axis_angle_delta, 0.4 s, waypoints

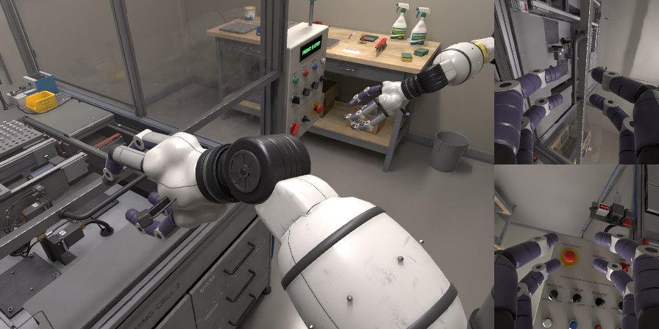R 674 -431 1039, 76 -7 -64, -7 98 -20, 68, tips 29 -47 234, 29 47 235, -29 47 234, -29 -47 235. L 867 635 1339, 87 -8 -49, 49 -5 87, 55, tips 29 40 234, 29 -41 235, -29 -41 235, -29 40 235. Camera 419 1000 1774, 39 -71 -58, -88 -47 -2

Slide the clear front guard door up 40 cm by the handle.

right position: 0.0 0.0 0.0; rotation: -0.47 0.44 -0.77 0.2; gripper: 6.8; thumb: 0.0 -0.1 0.0; index: 0.0 0.1 0.0; middle: 0.0 0.0 0.0; ring: 0.0 0.0 0.0
left position: -4.0 0.4 2.2; rotation: -0.06 0.96 -0.28 0.9; gripper: 5.4; thumb: 0.0 0.0 0.0; index: 0.0 0.1 0.0; middle: 0.0 0.1 0.0; ring: 0.0 0.0 0.0
